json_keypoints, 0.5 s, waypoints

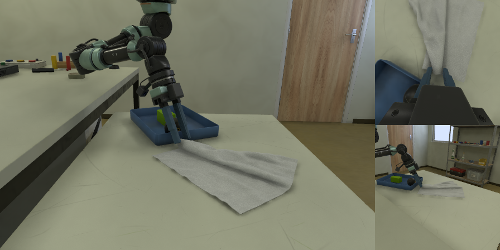R 497 104 755, 28 34 -90, 77 -64 0, 28. Camera 1189 103 1019, -95 2 -32, 1 100 2
{"arm": {"points": [463.3, 63.7, 863.1, 478.3, 119.5, 755.2, 515.2, 88.5, 755.1]}}

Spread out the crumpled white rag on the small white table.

{"arm": {"points": [464.4, 64.6, 855.7, 490.1, 111.4, 747.8, 505.6, 98.4, 747.7]}}
